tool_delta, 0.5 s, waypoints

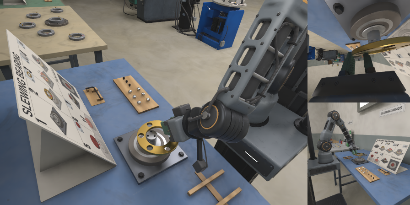R 79 378 363, -39 71 59, -83 1 -56, 25. Base. Camera 482, 5 63 77, 100 -8 0

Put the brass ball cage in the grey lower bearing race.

R489503525500500502475 B500500500
